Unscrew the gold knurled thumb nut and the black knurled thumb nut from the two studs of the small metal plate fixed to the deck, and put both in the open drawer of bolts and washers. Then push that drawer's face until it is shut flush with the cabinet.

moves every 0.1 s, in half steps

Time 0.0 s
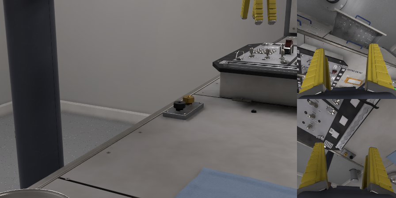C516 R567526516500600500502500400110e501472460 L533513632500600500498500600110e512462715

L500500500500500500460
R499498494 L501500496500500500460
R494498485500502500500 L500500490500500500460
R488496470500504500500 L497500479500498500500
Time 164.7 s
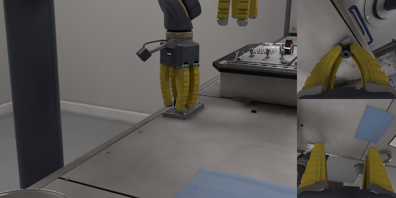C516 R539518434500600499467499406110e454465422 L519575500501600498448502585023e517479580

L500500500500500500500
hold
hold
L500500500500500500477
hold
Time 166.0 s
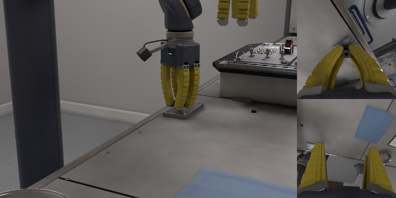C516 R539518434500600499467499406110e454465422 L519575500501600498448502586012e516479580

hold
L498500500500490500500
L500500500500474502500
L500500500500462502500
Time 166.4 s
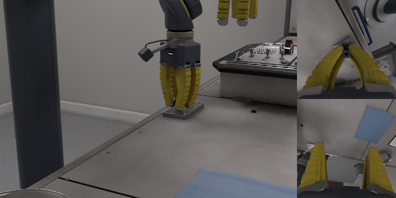C516 R539518434500600500467499406110e454465422 L519575500501600498439502579012e516479580

L500500500500458500500
L500500500500456500500
L500500500500456502500
L500500500498458502500
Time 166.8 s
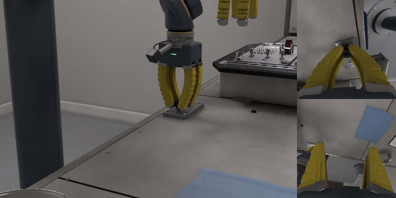C516 R539518434500600500467499406110e454465422 L519575500500600498417501556012e516480580

L500500500498458500500
L500500500500458500500
L500500500500456502500
L500500500500456502500
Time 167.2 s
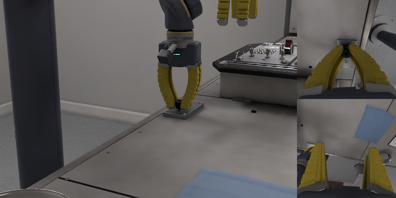C516 R539518434500600500467499406110e454465422 L519575500501600498404501528011e517481581

L500500500500458500500
L500500500500458500500
L500500500500460500500
L500500500500474502500
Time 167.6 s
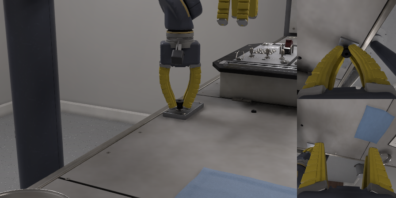C516 R539518434500600500467499406110e454465422 L519575500501600498400501499011e517482581

hold
hold
L500500500500494500500
L500500500500460500500
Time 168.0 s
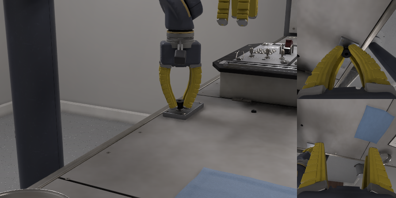C516 R539518434500600499467499406110e454465422 L519575500501600498400500494011e517483581

L500500500500422500500
L500500500498402502500
L500500500498398502500
L500500500498396502500
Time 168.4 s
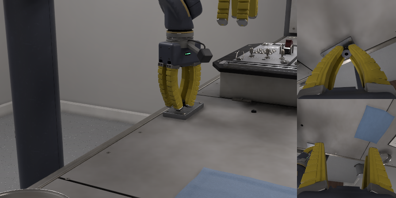C516 R539518434500600500467499406110e454465422 L519575500501600498427499432011e517485582

L500500500500396502500
L500500500499398504500
L500500500499398504500
L500500500498398502500
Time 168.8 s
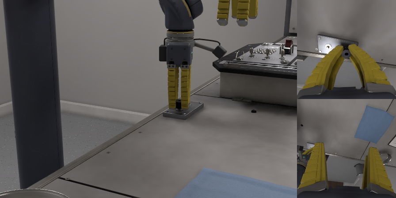C516 R539518434500600500467499406110e454465422 L519575500500600498492498400011e516489583

L500500500498398502500
L500500500500396502500
L500500500499396504500
L500500500500398502500
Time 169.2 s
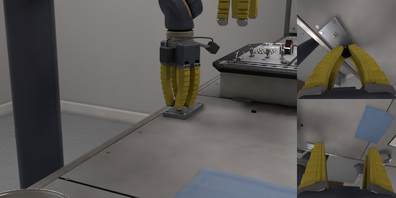C516 R539518434500600500467500406110e454465422 L519575500501600498562498421011e516493585

L500500500498398502500
L500500500500398502500
L500500500500398502500
L500500500500398502500
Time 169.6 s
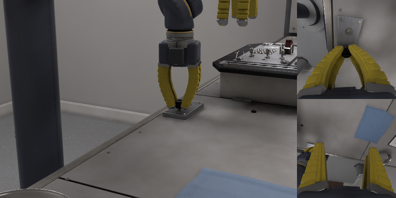C516 R539518434500600500467500406110e454465422 L519575500501600498598499482011e514497585

L500500500498404502500
L500502500498438502500
L500502500500476502500
hold
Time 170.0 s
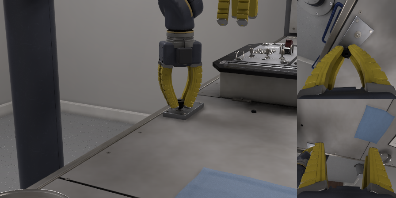C516 R539518434500600500467500406110e454465422 L519575500501600498598500519011e513501586

L500500500500500500500
hold
hold
L500498500
L500496500
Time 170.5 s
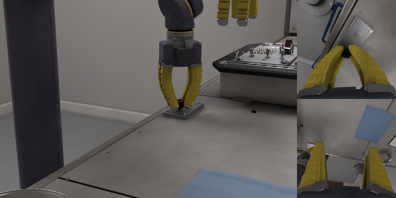C516 R539518434500600500467499406110e454465422 L519575500501600498598500519011e513501586

hold
hold
L500500500500500500515
L500500500500500500509
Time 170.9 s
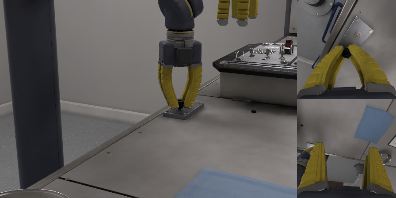C516 R539518434500600500467499406110e454465422 L519574500501600498598500519011e513501586

hold
hold
hold
hold
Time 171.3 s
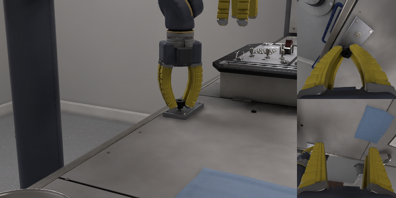C516 R539518434500600499467499406110e454465422 L519574500501600498598500519019e513501586

hold
hold
L500500500500518500500
L500500500500558498500
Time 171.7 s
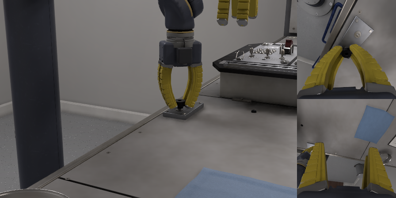C516 R539518434500600499467499406110e454465422 L519574500501600498599500515019e513500586

L500500500500590498500
L500500500500604498500
L500500500502604498500
L500500500502604498500
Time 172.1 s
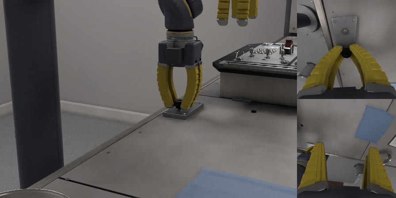C516 R539518434500600499467499406110e454465422 L519575500501600498586498449019e515495585

L500500500500604498500
L502500502500604498500
L500500502500604498500
L500498500500602498500
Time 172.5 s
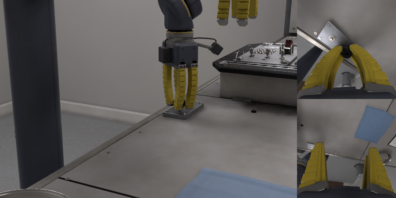C516 R539518434500600499467499406110e454465422 L519575500501600498528498404019e516490584

L500498498500604498500
L500500498500604498500
L500500500502604498500
L500500500502604498500
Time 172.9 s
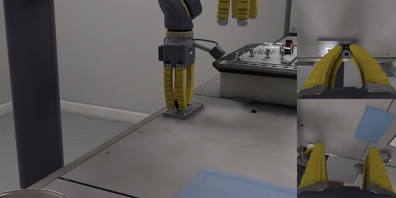C516 R539518434500600499467499406110e454465422 L519575500501600498456499410019e517486582

L500500498500604498500
L500500500500604498500
L500500502500604498500
L500500502500578498500
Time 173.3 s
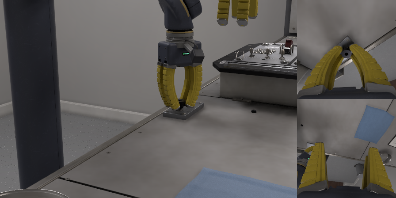C516 R539518434500600499467499406110e454465422 L519575500501600498406500465019e517482581

L500500500500538500500
hold
hold
hold
L500500500500500500481
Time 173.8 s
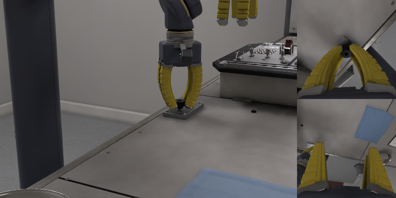C516 R539518434500600499467499406110e454465422 L519575500501600498402500481019e517481581

hold
hold
hold
hold
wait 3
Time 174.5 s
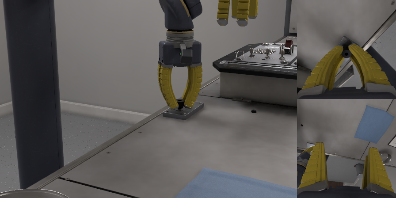C516 R539518434500600499467499406110e454465422 L519575500501600498402500481013e517481581

hold
hold
hold
hold
hold
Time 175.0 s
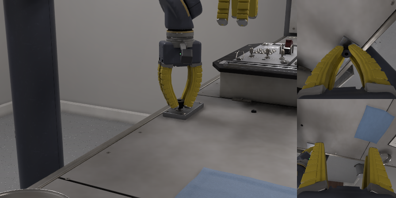C516 R539518434500600499467499406110e454465422 L519574500501600498402500481011e517481581

hold
L500502500500490500500
L500500500500454500500
L500500500500418502500
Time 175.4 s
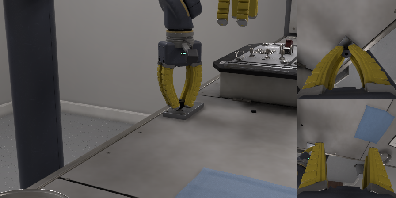C516 R539518434500600500467499406110e454465422 L519574500501600498408500461011e517481581

L500500500500400502500
L500500500498398502500
L500500500498398502500
L500502500499398504500
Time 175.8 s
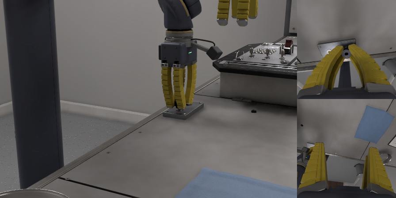C516 R539518434500600500467499406110e454465422 L519574500501600498458499409011e517484582

L500500500499396504500
L500500500500396502500
L500500500498398502500
L500500500498398502500
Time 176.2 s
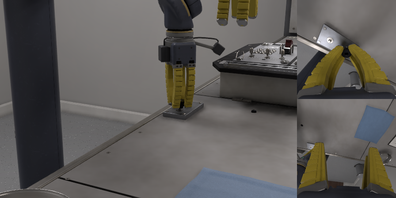C516 R539518434500600500467500406110e454465422 L519574500501600498530498405011e516488583

L500500500500398502500
L500500500499396504500
L500500500497396504500
L500500500498398502500
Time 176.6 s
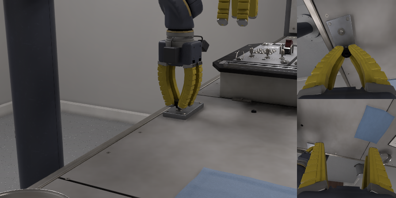C516 R539518434500600500467500406110e454465422 L519574500501600498587498450011e516492584

L500500500500398502500
L500500500500398502500
L500500500498406502500
L500502500498442502500
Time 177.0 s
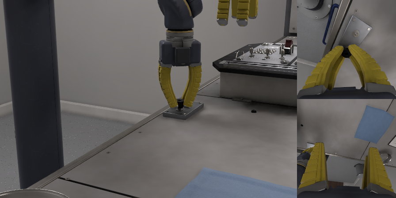C516 R539518434500600500467500406110e454465422 L519574500501600498599499516011e514497585

L500502500500478502500
hold
hold
L500496500
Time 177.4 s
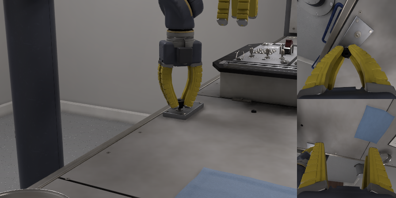C516 R539518434500600499467499406110e454465422 L519574500501600498598500520011e514497585

hold
hold
L500500500500500500514
L500500500500500500508
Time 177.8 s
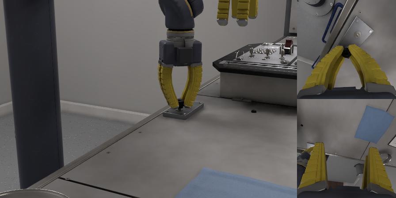C516 R539518434500600499467499406110e454465422 L519574500500600499598500520011e514497585

hold
hold
hold
hold
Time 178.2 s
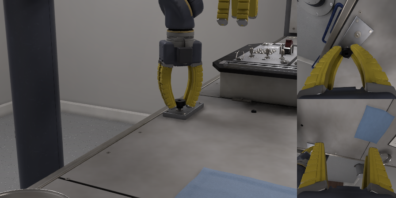C516 R539518434500600499467499406110e454465422 L519574500501600499598500520024e514497585

hold
hold
hold
hold
hold
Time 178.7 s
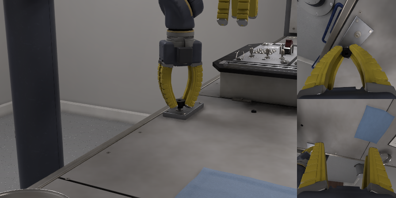C516 R539518434500600500467499406110e454465422 L519574500501600498598500520018e514497585

hold
L500500500500522500500
L500500500500562498500
L500500500500592498500
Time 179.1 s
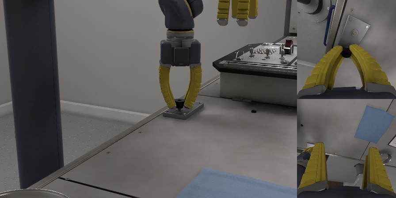C516 R539518434500600499467499406110e454465422 L519574500501600498600499492018e514496585

L500500500500604498500
L500500500500604498500
L500498500500604498500
L500500500502604498500
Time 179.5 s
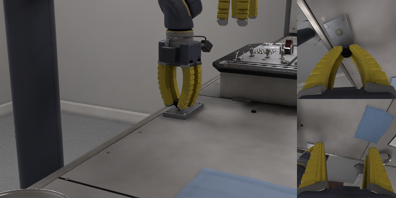C516 R539518434500600499467499406110e454465422 L519574500501600498567498426018e516491584

L502500500503604496500
L500500500500604498500
L500500500500604498500
L500500500500604498500
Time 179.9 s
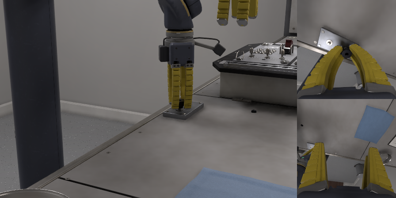C516 R539518434500600499467499406110e454465422 L519574500502600498499498400018e517486583

L498500498500604498500
L500500500500604498500
L500500500502604498500
L500500500500604498500
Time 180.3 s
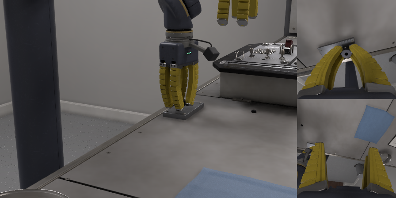C516 R539518434500600499467499406110e454465422 L519574500502600498431499427018e517482581

L500500500500604498500
L502500502500602498500
L502500500500574498500
L500500498500534500500
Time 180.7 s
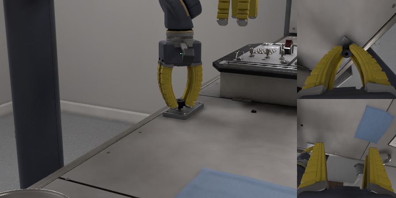C516 R539518434500600499467499406110e454465422 L519574500501600497402501480018e517479581

hold
L500500500500500500500
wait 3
L500500500500500500482
hold
hold
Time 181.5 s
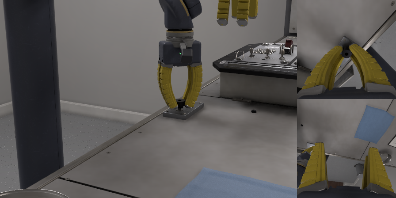C516 R539518434500600499467499406110e454465422 L519574500501600497402501481018e517479581

hold
hold
hold
hold
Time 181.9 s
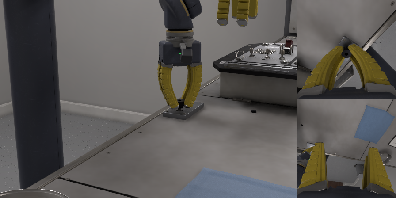C516 R539518434500600499467499406110e454465422 L519574500501600497402501481012e517479581

hold
hold
hold
hold
hold
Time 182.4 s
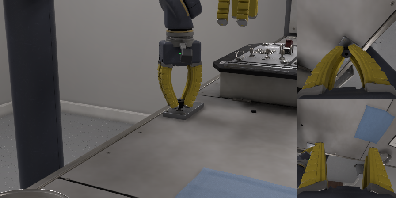C516 R539518434500600499467499406110e454465422 L519574500501600497402501481011e517479581

L500500500500488500500
L500500500500450502500
L500500500500416502500
L500500500500400502500
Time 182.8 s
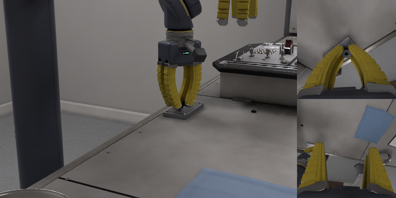C516 R539518434500600500467499406110e454465422 L519574500502600497418500443011e517480581

L500500500500398502500
L500500500500396502500
L500500500498396502500
L500500500498396502500
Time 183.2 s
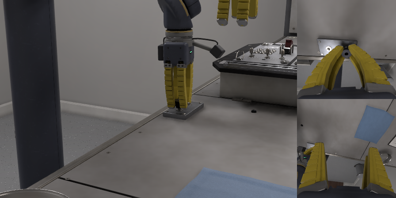C516 R539518434500600500467499406110e454465422 L519574500502600498478498403011e517483582

L500500500497398504500
L500502500499398504500
L500502500500398502500
L500500500500398502500
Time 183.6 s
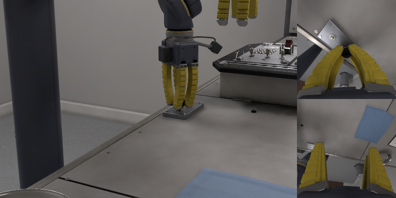C516 R539518434500600500467500406110e454465422 L519574500502600499549498413011e516487582

L500500500498398502500
L500500500498396502500
L500500500500396502500
L500500500499398504500
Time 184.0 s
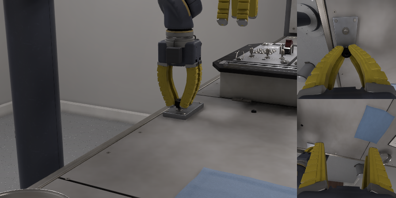C516 R539518434500600500467500406110e454465422 L519574500501600499595499469011e516491584

L500500500497398504500
L500500500498408502500
L500500500500446502500
L500500500500482500500
